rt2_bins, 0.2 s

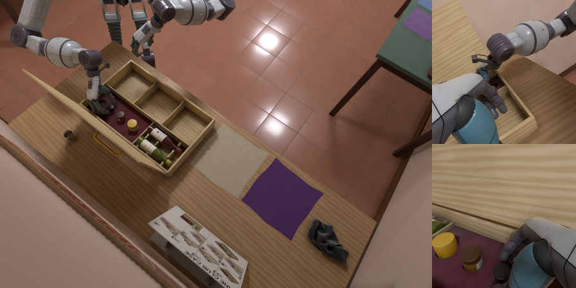R 719 -99 879, 28 41 -87, 80 -60 -2, 45, tips 21 25 153, 30 90 155, 6 93 155. L 472 119 1021, -14 -10 -98, -57 82 0, 59, tips 21 -18 153, 30 -98 154, 5 -98 155. Base. Camera 1560 218 2197, -38 14 -91, 18 98 8

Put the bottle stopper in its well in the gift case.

0 128 129 137 128 128 128 158 128 128 128 128 129 128 128 128 128 128 128 128 128 128 128 128 128 128 128 128 128 128 128 128 128 128 128 128
